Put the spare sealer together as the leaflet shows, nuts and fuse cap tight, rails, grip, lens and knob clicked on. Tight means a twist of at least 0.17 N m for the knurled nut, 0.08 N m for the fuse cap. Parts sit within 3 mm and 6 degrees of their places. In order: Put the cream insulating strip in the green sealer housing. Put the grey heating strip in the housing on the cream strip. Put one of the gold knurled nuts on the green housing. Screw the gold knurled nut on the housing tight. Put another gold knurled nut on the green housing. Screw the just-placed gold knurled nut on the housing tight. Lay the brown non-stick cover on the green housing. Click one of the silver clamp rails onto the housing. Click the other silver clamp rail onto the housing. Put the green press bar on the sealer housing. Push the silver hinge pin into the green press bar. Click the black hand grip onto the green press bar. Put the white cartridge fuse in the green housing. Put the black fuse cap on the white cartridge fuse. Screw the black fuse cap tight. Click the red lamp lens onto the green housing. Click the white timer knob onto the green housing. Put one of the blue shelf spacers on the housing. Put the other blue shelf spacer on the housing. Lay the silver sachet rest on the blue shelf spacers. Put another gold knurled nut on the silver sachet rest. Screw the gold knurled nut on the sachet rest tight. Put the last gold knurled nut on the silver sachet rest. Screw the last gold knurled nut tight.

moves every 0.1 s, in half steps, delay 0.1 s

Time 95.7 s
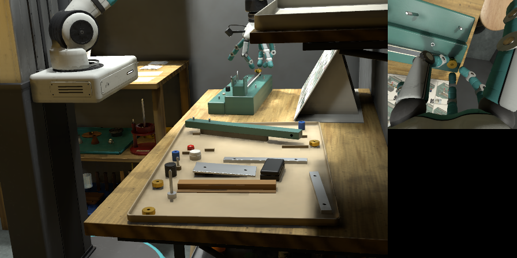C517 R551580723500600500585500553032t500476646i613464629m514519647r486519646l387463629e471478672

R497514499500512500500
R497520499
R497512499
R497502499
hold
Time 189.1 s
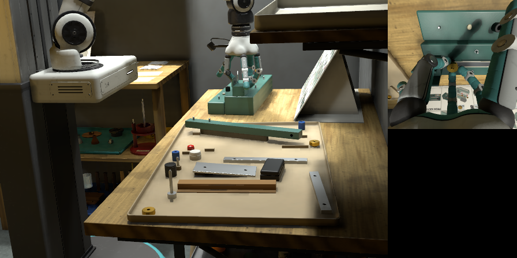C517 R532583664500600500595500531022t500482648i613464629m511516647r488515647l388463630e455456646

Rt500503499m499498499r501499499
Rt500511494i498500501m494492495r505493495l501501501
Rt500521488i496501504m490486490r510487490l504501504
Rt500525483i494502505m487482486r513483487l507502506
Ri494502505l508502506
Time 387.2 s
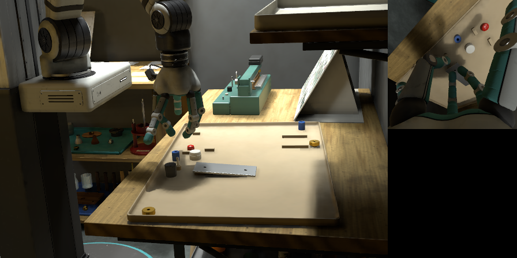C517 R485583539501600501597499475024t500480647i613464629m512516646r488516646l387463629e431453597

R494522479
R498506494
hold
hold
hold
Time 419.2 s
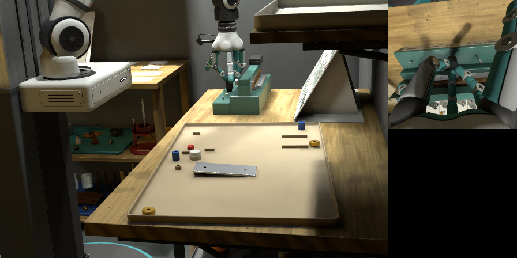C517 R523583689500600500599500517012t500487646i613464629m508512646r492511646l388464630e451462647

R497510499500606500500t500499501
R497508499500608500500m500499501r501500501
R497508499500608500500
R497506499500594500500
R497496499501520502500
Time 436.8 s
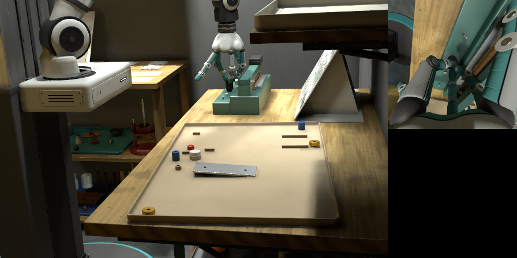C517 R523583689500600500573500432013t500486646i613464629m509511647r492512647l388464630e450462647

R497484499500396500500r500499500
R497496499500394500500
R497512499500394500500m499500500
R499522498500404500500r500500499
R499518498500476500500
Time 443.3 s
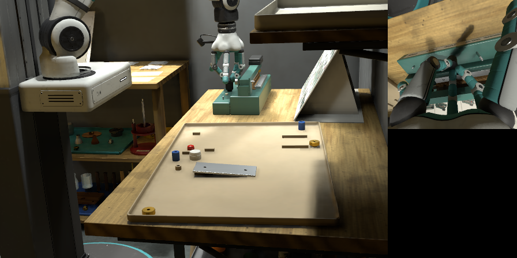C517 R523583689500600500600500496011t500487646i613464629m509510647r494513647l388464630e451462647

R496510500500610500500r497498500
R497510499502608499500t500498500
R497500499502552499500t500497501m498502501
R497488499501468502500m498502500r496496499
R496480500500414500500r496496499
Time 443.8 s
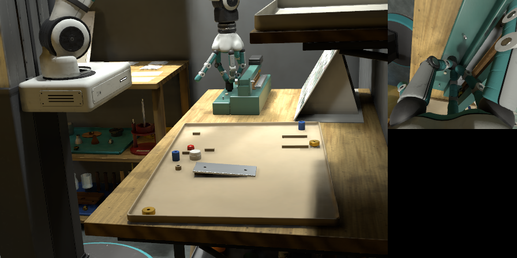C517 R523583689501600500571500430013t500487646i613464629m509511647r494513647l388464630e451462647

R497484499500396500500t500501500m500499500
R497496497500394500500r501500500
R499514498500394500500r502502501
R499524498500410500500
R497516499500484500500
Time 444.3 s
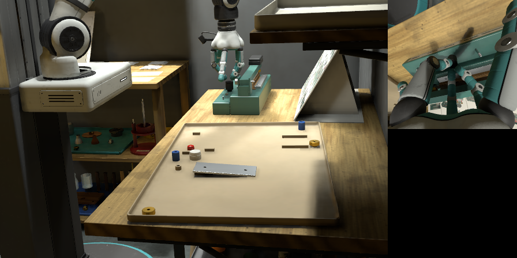C517 R523583689500600500599500515012t500486647i613464629m508512647r491510646l388464630e450462647

R495510498500562500500m501500500
R497510499500600500500
R497510499500608500500
R497510499500608500500t500498501r498498500
R497510499500608500500
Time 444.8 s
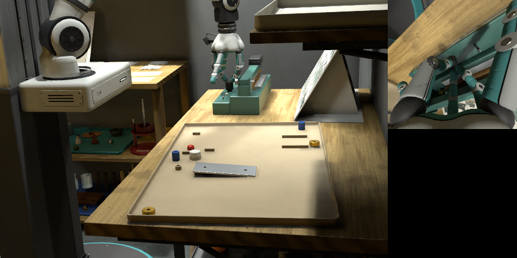C517 R523584689501600500596499471012t500487646i613464629m510510646r494513647l388464630e451462647

R496504500501570502500m498502500r497497500
R495490498500486500500r496496500
R495480498500420500500
R497482499500398500500
R499492498500402500500r501500500
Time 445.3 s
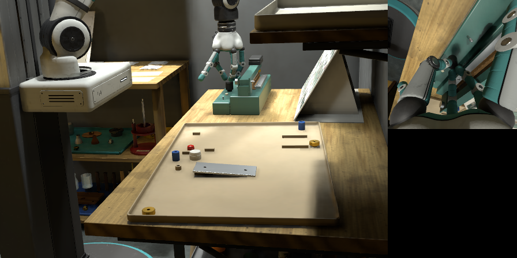C517 R523581689500600500592500461012t500485647i613464629m508512646r491511647l388464630e450461646

R499498498500438500500t500501500m501500500
Rr501501500
hold
hold
Rt500496500m502502500r498503500
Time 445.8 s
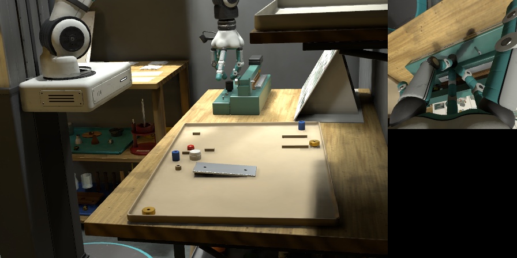C517 R523581689500600500600500497012t500486647i613464629m508512646r492511647l388464630e450461646

Rt500493500m504505500r496506500
Rt500490500m505507500r495508500
hold
Rr497504500
hold
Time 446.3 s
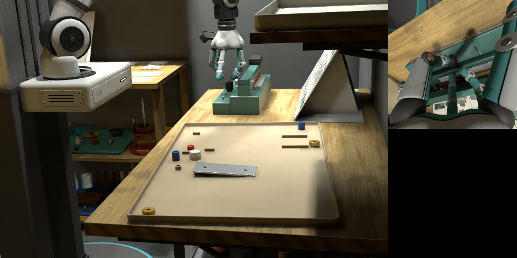C517 R523581689500600500600500497030t500476647i613464629m513518646r487519647l388464630e450461646

hold
hold
R497498499499496498500
R496498500499488492500
R496502500498486490500
R496510500499490492500
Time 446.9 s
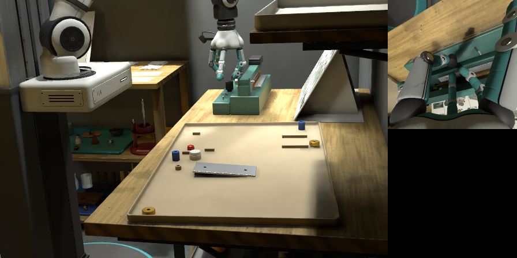C517 R523581689504600499600496503032t500476647i613464629m514519646r486519647l388464630e448460646

R497518499498494494500
R497522499
R497518499
hold
R499500498
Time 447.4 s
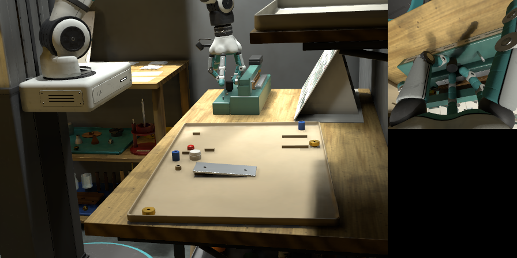C517 R523586689507600498600493507032t500476647i613464629m514519646r486519647l388464630e450461648

R499498498
hold
Rt500504500m498498500r502497500l499500499
Rt500506500m497496500r503496500
hold
Rt500506500m497496500r503496500
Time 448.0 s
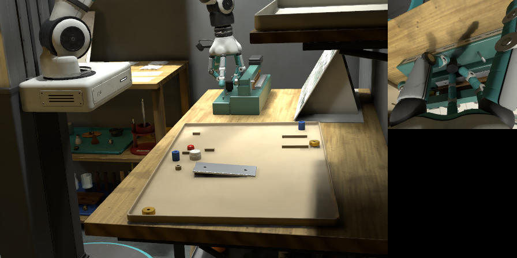C517 R523586689507600498600493507025t500480647i613464629m512517647r488517647l389464631e450462648

Rt500502499m500499499r501499499
Rt500510495i497501502m495493496r505493496l500499500
Rt500518489i494502505m491487491r510487491l503501502
Rt500523485i494502505m488483488r513482488l506502505
Ri494502505r512483488l506502505
Rt500522486i494502505r512482488l506502505
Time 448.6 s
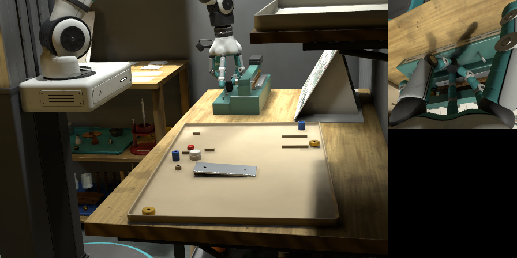C517 R523587689507600498600493507020t500483646i608465633m511515646r489516646l393465634e450462648

Ri494502505l506502505
Ri494502504l506502504
Ri494502504l505502504
Ri493502504m488484489l503501502
Ri493502504l503501502
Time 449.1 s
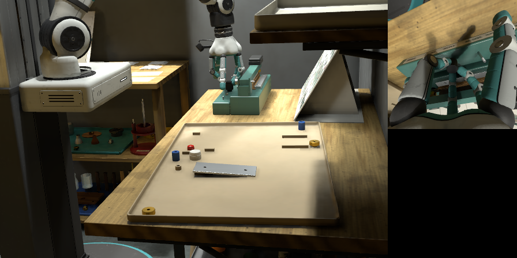C517 R523587689507600498600493506020t500483646i599468640m511515646r489516646l400468640e450462648

R500494500i493502504l500499500
Ri494502503l498499499
hold
hold
R499494498502512499500
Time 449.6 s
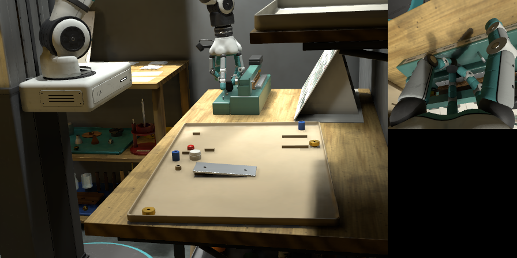C517 R523586689507600498600494507020t500483646i591471644m510515646r489515646l402468641e450462648

R499494498502526499500
R497494499502532499500
R497496499504534499500
R497494499504536499500t500517490i498501501m489490492r507485491l501501501
R498494501502534499500t500518490m487489491
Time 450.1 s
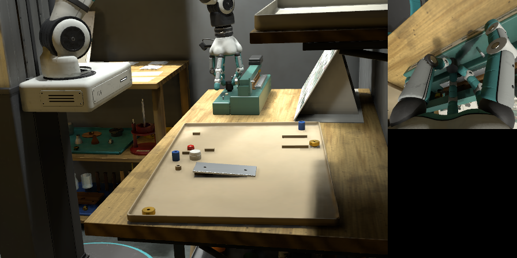C517 R523587689507600498599493484020t500483646i590471644m512513646r492516646l401467640e450462647

R498494501502530499500t500520488i499500501m485488490r506482490
R498494501502528499500t500522486m484487488r507480488l500500499
R498494501502524499500
R497494499502522499500r507480488
R497494499502520499500
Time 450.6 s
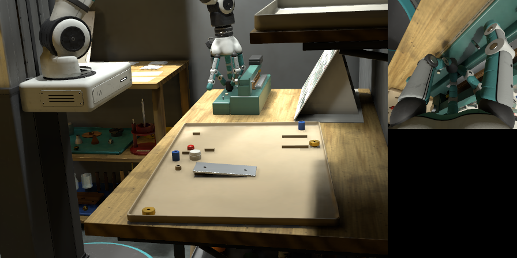C517 R523587689507600498590493456019t500483646i589471645m512512645r492516646l404469643e450462648

R497494499502518499500
R497494499502516499500t501522486m484489489r505479488
R497494499502514499500
R497494499502512499500t501522486m483490490r504478488
R497494499502510499500
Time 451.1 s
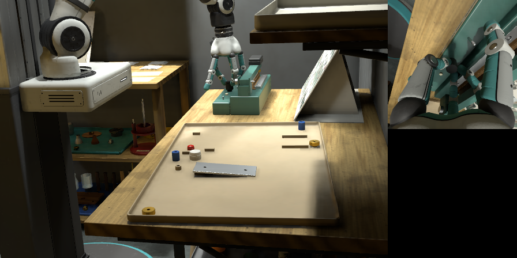C517 R523587689507600498582493444019t500483646i589471645m513512645r492517646l405470643e450462648

Rt501522486m482491490r503477488
hold
R497494499500502500500t501522486m481491489r503477487
Rt501522486
Rt501517490m489491492r506484491l496498497
Rt500506497m495498498r501494498l499499499
Rt500499500m500501500r499500500l499500500
Rm500501500r499500500l499500500
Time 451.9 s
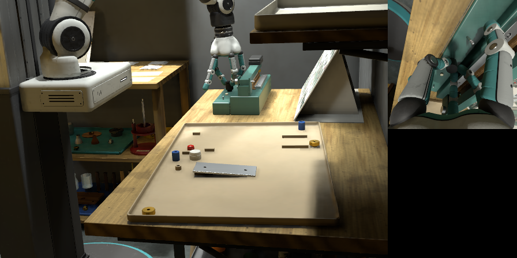C517 R523586689507600498581493441021t500482647i589471645m514512646r493518647l407469644e450461648

Rt500499500m500501500
Rt500500499r499500499
Rt500497499i504499498m501503499r497501499l496499497
Rt500496499m501504499r497502499
Rm501504500r497502500
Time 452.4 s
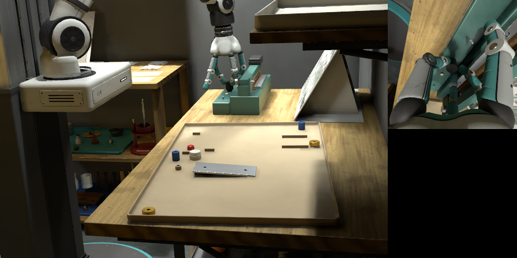C517 R523586689507600498580493441027t500478646i592470644m515515645r490519646l406470644e450461647

Ri508497495m500503500r498500500l491497494
Ri513496492m499502501r498499501l486495490
Rt500500501i514495490l488496491
Ri512496491m499501501l488496490
Ri509497493l492497493
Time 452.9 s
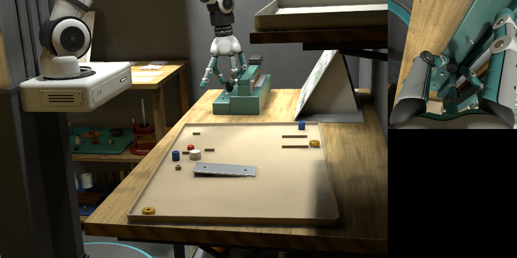C517 R523586689507600498580494441031t500476646i605466636m515518646r487520647l395466636e450461647

R497498499i506498495m499501500l493498494
hold
Ri501500499r499500500
R497498499i503499497
R497500499
hold
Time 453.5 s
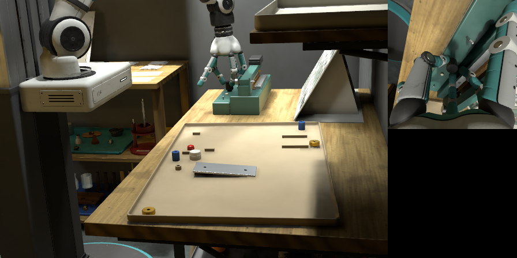C517 R523586689507600498580494441031t500476647i610464632m513519646r486519647l387464630e450461647

R497498499i502499498
hold
hold
R497482499
R497466499
R497458499
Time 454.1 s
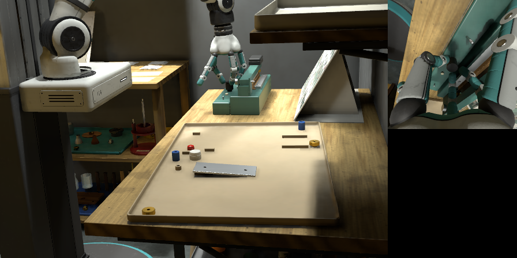C517 R523584690507600498580493441031t500476647i613463629m513519646r486519647l387464630e449461647

R499464498
R499478498
hold
hold
hold
R494478483500498500500t500501500m500499501r501499500
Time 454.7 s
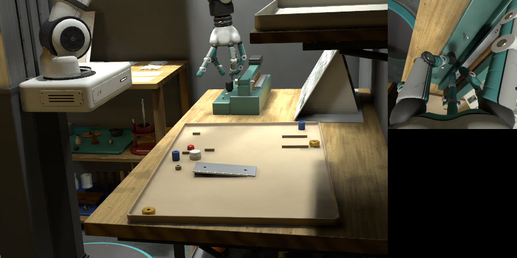C517 R523578689507600498580493441031t500476647i613463629m513519646r486519647l387464630e446459645

R487462462500496500500
R477470425500490500500m500499500
R470488396499486498500
R469500381499486498500
R468504377497484499500
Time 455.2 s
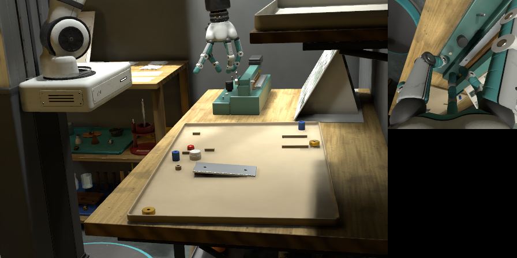C517 R518573671508600499585493448029t500477647i613463629m513518647r487518647l387464630e436452634

R466506378498484501500
R466506378498484501500
R467506376497484499500
R467506376497484499500
R468506377496486500500
